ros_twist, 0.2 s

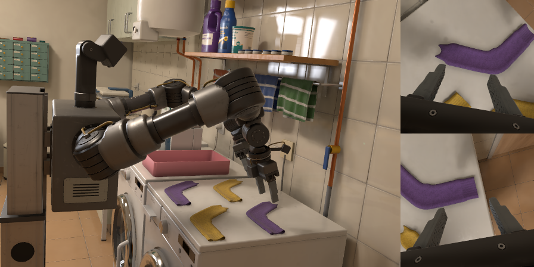R 598 -217 981, 33 0 -94, 1 -100 0, 69. L 675 13 982, 29 -41 -87, -81 -58 0, 69. Base. Camera -50 -1242 1375, 36 92 -18, 93 -35 8

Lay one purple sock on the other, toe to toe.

right_twist: {linear: {x: 0.064, y: 0.004, z: -0.115}, angular: {x: -0.02, y: -0.03, z: 0.00}}
right_gripper: {position: 0.061}
left_twist: {linear: {x: 0.101, y: -0.034, z: -0.113}, angular: {x: 0.01, y: 0.03, z: -0.01}}
left_gripper: {position: 0.060}
cmd_vel: {linear: {x: 0.000, y: 0.000}, angular: {z: 0.00}}
